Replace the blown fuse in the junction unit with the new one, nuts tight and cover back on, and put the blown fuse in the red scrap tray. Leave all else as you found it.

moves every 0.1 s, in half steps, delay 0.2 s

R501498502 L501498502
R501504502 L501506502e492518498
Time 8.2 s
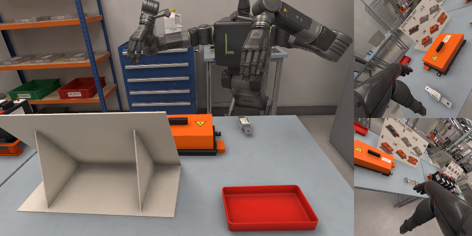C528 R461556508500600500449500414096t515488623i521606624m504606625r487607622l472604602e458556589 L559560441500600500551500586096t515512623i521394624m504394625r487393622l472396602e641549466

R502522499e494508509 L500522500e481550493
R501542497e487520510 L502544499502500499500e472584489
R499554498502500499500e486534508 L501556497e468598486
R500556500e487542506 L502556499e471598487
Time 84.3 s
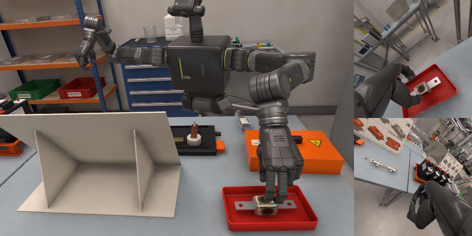C528 R392568518500600500457500410002t518535606i519558607m507545562r490543556l478542551e402567602 L546594344499600499503501600046t515484624i524423625m506423625r490460566l479461560e596556432

hold
L503490500
hold
hold
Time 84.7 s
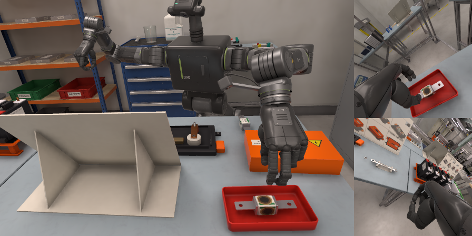C528 R392569518500600500457500410002t518535606i519558607m507545562r490543556l478542551e402567602 L546585344499600500503501600046t515484624i524423625m506423625r490460566l479461560e593550432

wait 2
Rt501507497i501495498 B499499504
B498496515
B496492531
B494488547
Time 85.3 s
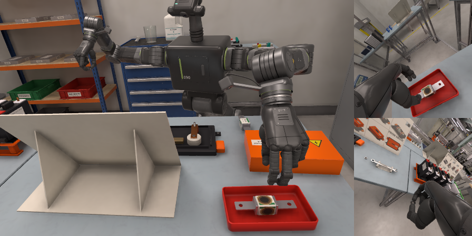C528 R392569517500600500457500410002t518535606i519558608m507545562r490543556l478542551e402567602 L547585345499600500502500600046t515484624i524423625m506423625r490460566l479461560e593550432

B493484560
B492481568
B491480573
B491481574
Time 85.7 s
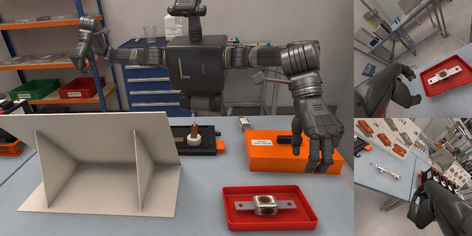C528 R394568503500600500470500405002t518535606i519558608m507545562r490543556l478542551e393567590 L572585354499600499488501599046t515484624i524423625m506423625r490460566l479461560e604550445

B492482570
B493483562
B494486552
B495490537
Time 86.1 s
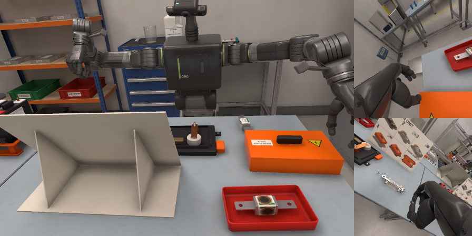C528 R399568485500600500488500401002t518535606i519558608m507545562r490543556l478542551e382567568 L600584371499600499470501596046t515484624i524423625m506423625r490460566l479461560e617550469

B497495519
hold
hold
Rt501506497i501494496
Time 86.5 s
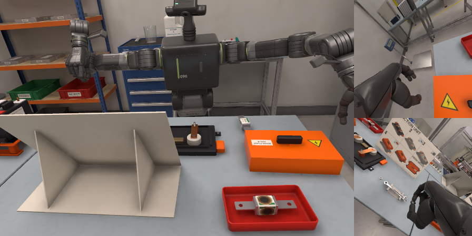C528 R403569474500600500499500400002t518535606i519558608m507545562r490543556l478542551e377567555 L617584384499600499460501592046t515484624i524423625m506423625r490460566l479461560e622550483

hold
hold
L495496507t500501500i500499500m500499500
L477500527500506500500t500506500i500493500m500493500
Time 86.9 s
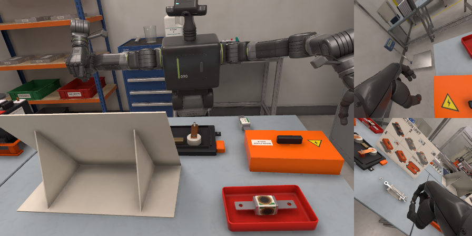C528 R404569474500600500499500400002t518535606i519558608m507545562r490543556l478542551e377567555 L617585383499600499460500592046t515484624i524423625m506423625r490460566l479461560e622550483

L451502552500510500500t500510500i500490500m500490500
L431502575500516500500
L419502585500518500500
L414502591500518500500
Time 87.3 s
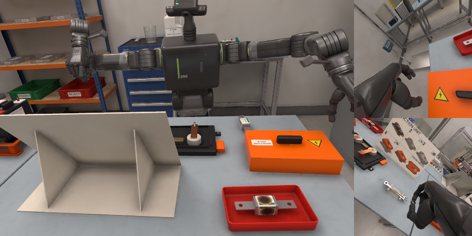C528 R403569474500600500499500400002t518535606i519558607m507545562r490543556l478542551e377567555 L610585390500600499464501593061t515491624i524415625m506415625r490460566l479461560e626550486

L414504591502518502500e527496533
L414504591502518502500e522494530
L412504591502520502500e517494525
L414504591502520500500
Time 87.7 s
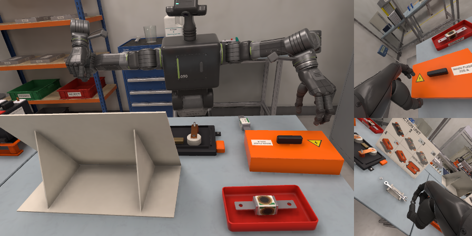C528 R403569474500600500499500400002t518535606i519558607m507545562r490543556l478542551e377567555 L594586407500600499476501597066t515494624i524413625m506413625r490460566l479461560e633551494

L414502589502518500500
L414504589502518500500
L414506589502518502500
L415514586502520502500e491490494
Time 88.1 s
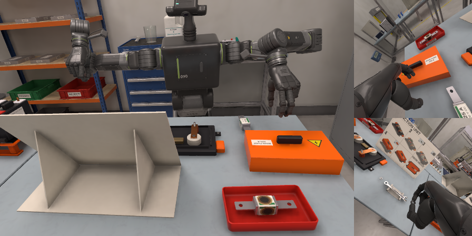C528 R403568474500600500499500400002t518535606i519558607m507545562r490543556l478542551e377567555 L577587424500600499488501599066t515494624i524413625m506413625r490460566l479461560e636550498

L422524581502520502500
L443538560502514500500
L468546535
L488536513
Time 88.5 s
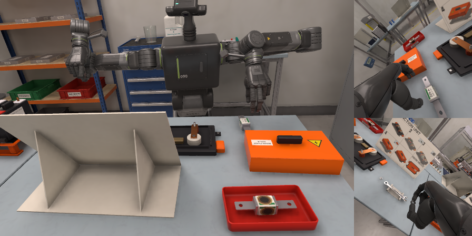C528 R403568474500600500499500400002t518535606i519558607m507545562r490543556l478542551e377567555 L561591440500600499501501600066t515494624i524413625m506413625r490460566l479461560e635549497

L498514502500500502500
hold
hold
hold
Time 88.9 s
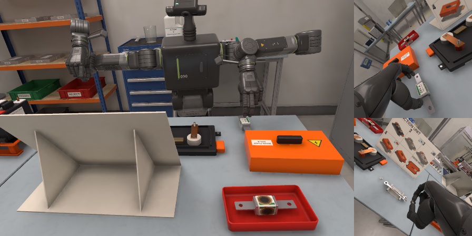C528 R403569474500600500499500400002t518535606i519558607m507545562r490543556l478542551e377567555 L558596443500600500502500600066t515494624i524413625m506413625r490460566l479461560e634551495

hold
L504500499
hold
hold
hold
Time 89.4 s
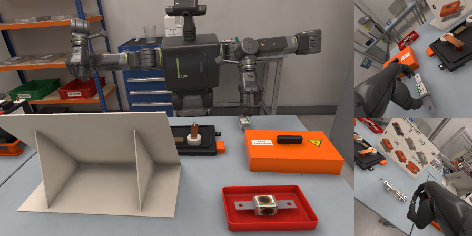C528 R403569474500600500499500400002t518535606i519558607m507545562r490543556l478542551e377567555 L559596443500600500502500600066t515494624i524413625m506413625r490460566l479461560e634551495

L504516499t500496500i500503500m500503500
L504532499t500495500m500502500
L504544499t500487500i500506501m500505500r500500498l500500498
L502542500500498500500t500497500i500502500m500501500r500500501l501500500
L502538500t500503500i500499500r500500501l500500501
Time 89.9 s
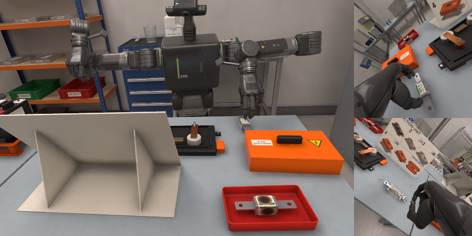C528 R403568475500600500499500400002t518535606i519558607m507545562r490543556l478542551e377567555 L559598443500600500502500600062t515492624i524415625m506414625r490460566l479461560e634552495

L500532502500500500500i500498500l500500501e497506496
L500520502
Lt500501500
L502500502
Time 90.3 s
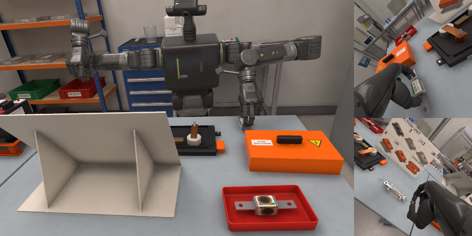C528 R403568474500600500499500400002t518535606i519558607m507545562r490543556l478542551e377567555 L559607443500600500501500600058t515489624i524416625m506416625r490460566l479461560e634556495

Lt500496500i500503500m500503500
Lt500494500i500505500m500505500
Li500505500m500505500
Lt500496500i500505500m500505500
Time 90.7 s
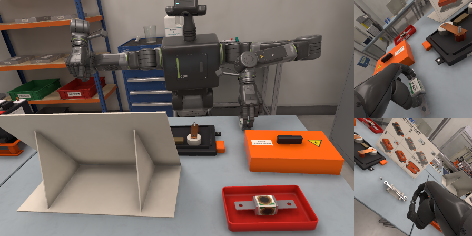C528 R403568474500600500499500400002t518535606i519558607m507545562r490543556l478542551e377567555 L559608443500600500501500600056t515488624i524418626m506417625r490460566l478461560e634555495

Lt500496500i500505500m500505500
Lt500501500i500501500m500501500
Lt500491499i499504499m500503499r500500499l500500499
Lt501482497i499507499m500507498r500500497l501500497
L500494500t502476495i499511498m500510497
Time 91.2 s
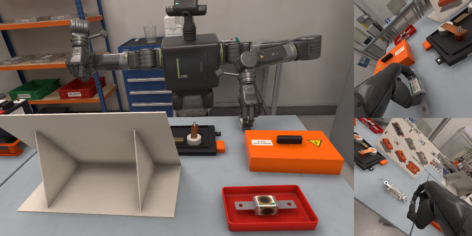C528 R403569474500600500499500400002t518535606i519558607m507545562r490543556l478542551e377567555 L559608443500600500501500600048t515485624i524422626m506422625r490460566l478461560e634555495

L500474500r500500497l501499497
L500452500t502477495i499513498m500512497r500500497
L502440502l500500498
L502444502r500500497l500500498
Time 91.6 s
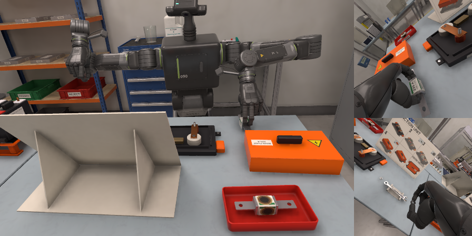C528 R403569474500600500499500400002t518535606i519558607m507545562r490543556l478542551e377567555 L559606442500600500501500600045t515483624i524423625m507423625r490460562l479460556e634555495

L502464502l500500498
hold
Lr500499497l500499498
hold
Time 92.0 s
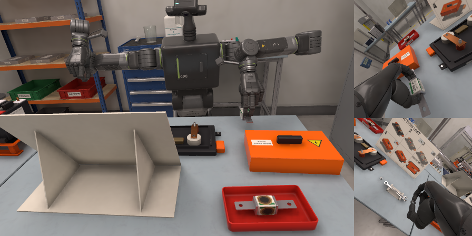C528 R403568475500600500499500400002t518535606i519558607m507545562r490543556l478542551e377567555 L559597443500600500501500600044t515483624i524424625m507423625r490460559l479460554e634551495

hold
L494466499r500499499l500499499
L485440499500502500500
L473436495500514500500
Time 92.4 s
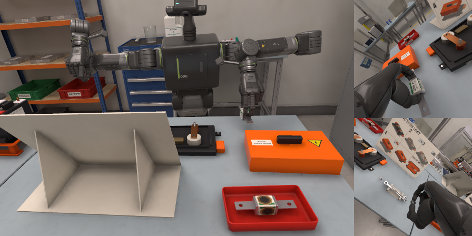C528 R403569474500600500499500400002t518535606i519558607m507545562r490543556l478542551e377567555 L559597443500600500501500600044t515483624i524424625m507423625r490459557l478459552e634551495

L464458495500526500500r499499499e484478489
L460474494500536502500
L460482494500540502500
L458490492500542502500
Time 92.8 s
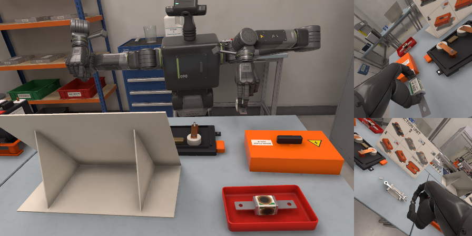C528 R403568474500600500499500400002t518535606i519558607m507545562r490543556l478542551e377567555 L554588442500600500510500600044t515483624i524424625m507423625r490458556l478458551e631547493

L453494491500540502500
L449496492500542502500
L447496492500542502500
L447498492500542502500
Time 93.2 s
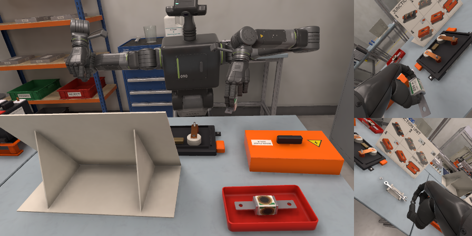C528 R403569474500600500499500400002t518535606i519558607m507545562r490543556l478542551e377567555 L544585440500600501539499592044t515483624i524424625m507423625r490457556l478458551e629547490

L447498492502542502500e470500471
L447498492502540502500
L447496492500540502500
L447498492500542502500
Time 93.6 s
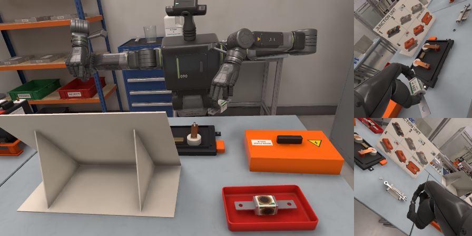C528 R403568474500600500499500400002t518535606i519558607m507545562r490543556l478542551e377567555 L533586438500600503564498577044t515483624i524424625m507423625r490457556l478458551e623548485

L447498492500542502500
L447498492500542502500
L447498492500542502500
L447496492500540502500
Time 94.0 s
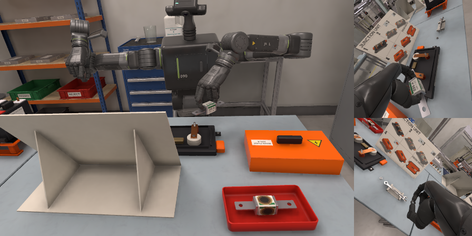C528 R403569474500600500499500400002t518535606i519558607m507545562r490543556l478542551e377567555 L522586436500600503583498556044t515483624i524424625m507423625r490457556l478458551e616550478

L447498492500540502500
L449498492500542502500
L452498493500542502500
L454500493500542502500e438510474
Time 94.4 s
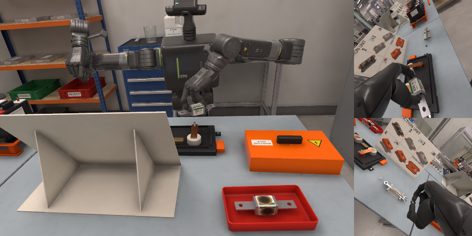C528 R403569474500600500499500400002t518535606i519558607m507545562r490543556l478542551e377567555 L513585435500600504594499534044t515483624i524424625m507423625r490457556l478458551e605553471

L456504494500540500500
L460510496500538500500
L460516496500534502500
L469532496500522502500
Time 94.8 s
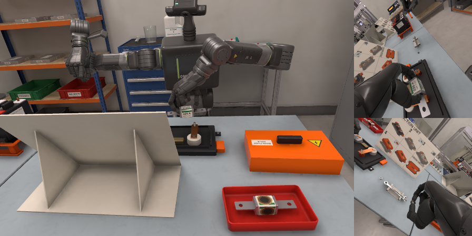C528 R403569474500600500499500400002t518535606i519558607m507545562r490543556l478542551e377567555 L502587433501600505600499503044t515483624i524424625m507423625r490457556l478458551e593556466

L477542498
L490532500
L498512502498500500500
L502498502
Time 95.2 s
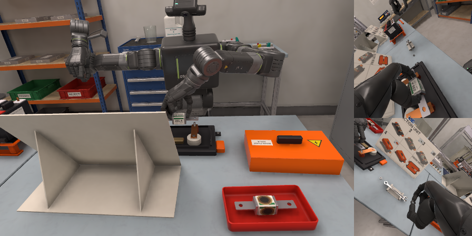C528 R403569474500600500499500400002t518535606i519558607m507545562r490543556l478542551e377567555 L496593432501600505600500490044t515483624i524424625m507423625r490457556l478458551e585560464

hold
hold
L503500504498500500500
L503502504496498501500
L503506504496498501500
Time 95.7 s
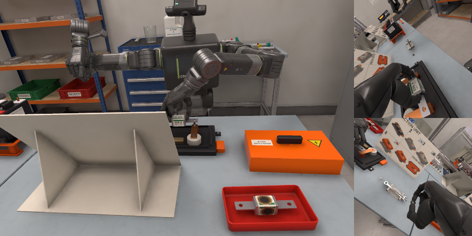C528 R403568474500600500499500400002t518535606i519558607m507545562r490543556l478542551e377567555 L496594432501600504599500490044t515483624i524424625m507423625r490457556l478458551e584561464

L502504502
L502504502
L502504502
L502504502
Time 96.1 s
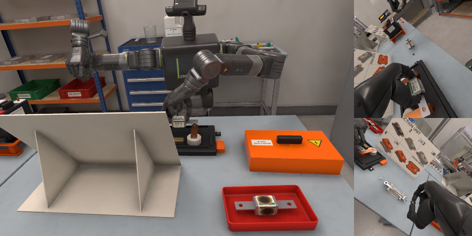C528 R403569474500600500499500400002t518535606i519558607m507545562r490543556l478542551e377567555 L496596432500600503600500491044t515483624i524424625m507423625r490457556l478458551e585562464

L502504502
L502504502
L502506502
L502508502e500498500
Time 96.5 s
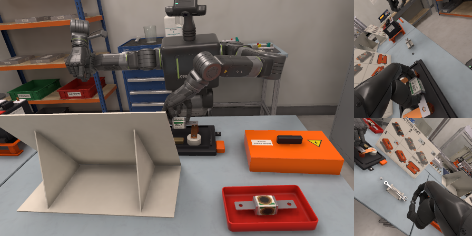C528 R403569474500600500499500400002t518535606i519558607m507545562r490543556l478542551e377567555 L496597432501600502600500491044t515483624i524424625m507423625r490457556l478458551e586563464

L502506502
L502506502
L502504502
L502504502
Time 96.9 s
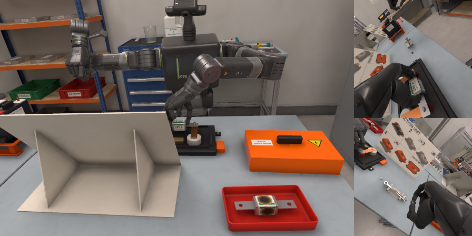C528 R403569474500600500499500400002t518535606i519558607m507545562r490543556l478542551e377567555 L496599432501600503600500491044t515483624i524424625m507423625r490457556l478458551e586563464

hold
hold
Lt501488498i500506499m499506499
Lt501500500i500501500m500501500
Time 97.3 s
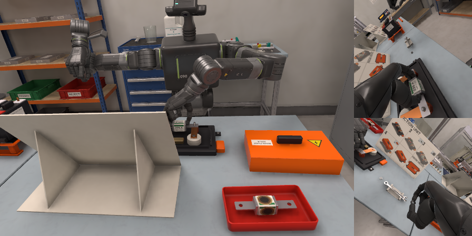C528 R403569474500600500499500400002t518535606i519558607m507545562r490543556l478542551e377567555 L496600432500600502600500491044t515483624i524424625m507423625r490457556l478458551e586564464

Rt501505498i500493496 Lt500501500i500499500m500499500
L502496502t500501500i500498500m500498500
L502488502t500501500i500498500m500498500
L502474502t500502500i500497500m500497500
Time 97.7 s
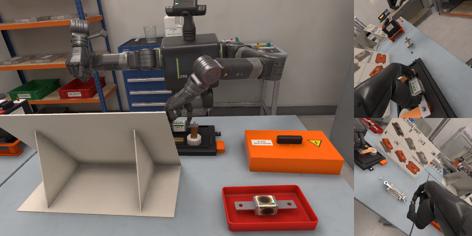C528 R403569474500600500499500400002t519535606i518558607m507545562r490543556l478542551e377567555 L496600432500600502600500491048t516485624i524422625m507422625r490457556l478458551e586564464

L503450504t500505500i500495500m500495500r500500503l501502502
R508498500 L505430505i500496500m500497500r500501504l500501503
R536504489500502500500 L522414510500494500500r500502507l501502505
R571510476500504500500 L544416516500488500500t500501500l500501504e538452515
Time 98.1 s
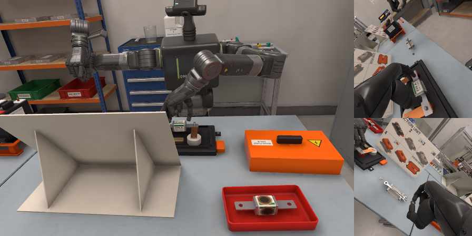C528 R403569474500600500499500400002t519535606i518558607m507545562r490543556l478542551e377567555 L497594432500600502600500491056t515488624i524418625m507417625r490458558l478459552e586562464

R599514464500506500500 L570434523500476500500r500500503l500500502
R612516457500508500500 L585458530500468500500r500500502l500500502
R616518457500508500500 L599478535500462500500r500500502
R616520457500508500500 L605484538500460500500e609484556
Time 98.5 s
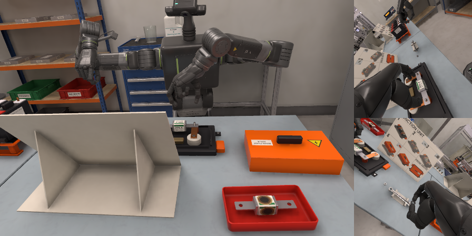C528 R417571469500600500496500400002t519535606i518558607m507545562r490543556l478542551e376565547 L506580435500600502600500502058t515490624i524417625m507417625r490459563l478460557e593553466

R616520457498508500500 L610488539500458500500r500500502l501500501
R616520457498508500500e537468376 L610488539500460498500l501500501
R616518457498506500500 L609488537500460498500
R614518457500506500500 L609488537500460500500
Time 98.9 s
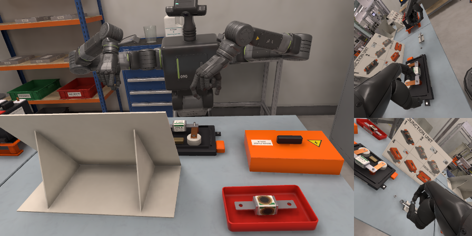C528 R436575461500600500491500400002t519535606i518558607m507545562r490543556l478542551e379560525 L523577441500600502597500525058t515490624i524417625m507417625r490459565l478461558e614551477

R614518457500508500500 L610490539500460500500
R614518457500508500500 L607490538500462500500
R614518459498508498500 L607488538502462498500e565504591
R614520457498508498500 L607488538502460498500
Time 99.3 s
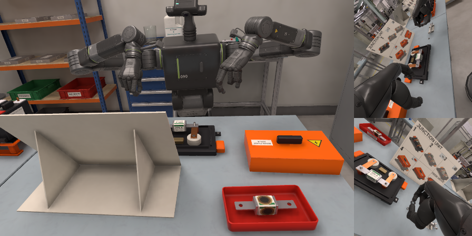C528 R461579451500600500486500401002t519535606i518558607m507545562r490543556l478542551e390554501 L547575449499600501584500553058t515490624i524417625m507417625r490459566l479461559e632552493

R614520457498508498500e602474419 L608488540500460498500
R612520457500508500500e607462432 L605488538500460500500
R612518457500508500500 L605488538500460500500
R610520458498506500500 L605488538500460498500
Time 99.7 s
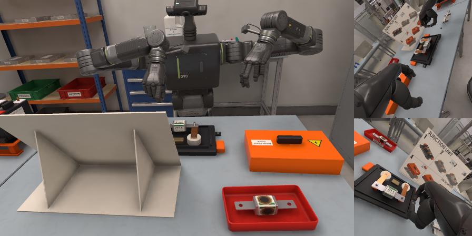C528 R484584442500600500480500402002t519535606i518558607m507545562r490543556l478542551e409551482 L568574456499600501567500574058t515490624i524417625m507417625r490459566l479461559e644554511

R600536460498506498500 L605488538500460498500
R587550466498506498500 L605488538500460498500
R553560479 L604488539502460498500
R521558492 L604488539502460498500
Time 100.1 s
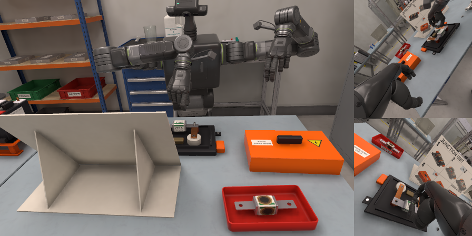C528 R505590433500600500476500403002t519535606i518558607m507545562r490543556l478542551e430547471 L590572463499600500544500590058t515490624i524417625m507417625r490459566l479461559e650560529

R500538500 L604486539500460498500
R496516503 L601488537500462498500
Rt499506497i501494497 L596488534500464498500
L584492530502470500500e499520537
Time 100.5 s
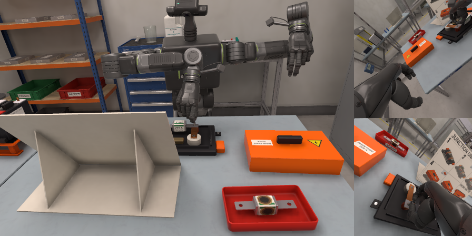C528 R510599431500600500475500403002t519535606i518558607m507545562r490543556l478542551e437553467 L610570470499600500519500598058t515490624i524417625m507417625r490459566l479461559e652565544

L551494518500480500500e500514518
L518496509
L498496502500498498500
hold
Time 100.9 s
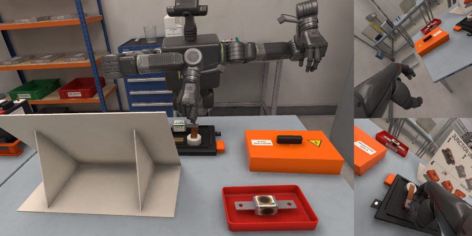C528 R510599431500600499475499403002t517535606i518558607m507545562r490543556l478542551e437553467 L625569474499600500501500600058t515490624i524417625m507417625r490459566l479461559e652570552

hold
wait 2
R495498503 L495496503
hold
hold
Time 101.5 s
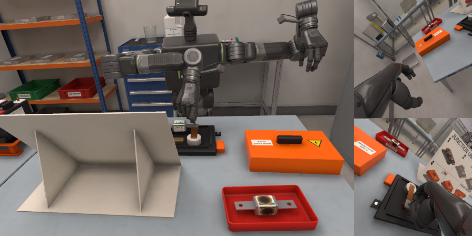C528 R510599431500600499475499403002t517535606i518558607m507545562r490543556l478542551e437553467 L625569474500600500501500600058t515490624i524417625m507417625r490459566l479461559e652570552

hold
hold
R498504498
R497512496
R497514496
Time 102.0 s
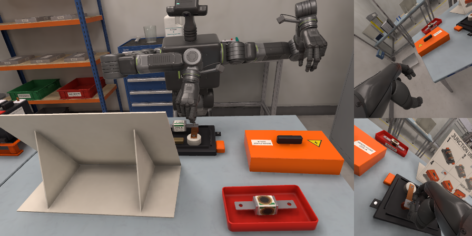C528 R509599431500600499475499403002t517535606i518558607m507545562r490543556l478542551e437553467 L624569474500600500501500600058t515490624i524417625m507417625r490459566l479461559e652570552

R498510500
R498506502
R498504502
R498504500
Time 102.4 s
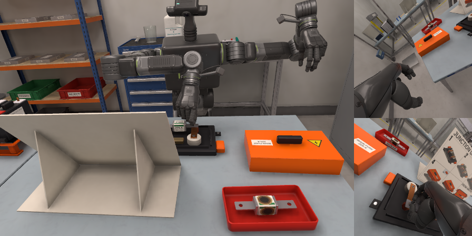C528 R509602431500600500475500403002t517535606i518558607m507545562r490543556l478542551e437554467 L624569474500600500501500600058t515490624i524417625m507417625r490459566l479461559e652570552

R496504501
R496506503
R496506503
R498506500
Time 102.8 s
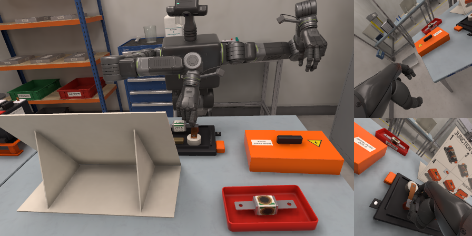C528 R509603431500600499475499403002t517535605i518558607m507545562r490543556l478542551e437555467 L624568474500600500501500600058t515490624i524417625m507417625r490459566l479461559e652570552

R498502500500504500500
R498500500500516500500
R498500500500530500500
R498500500500538500500e540484494
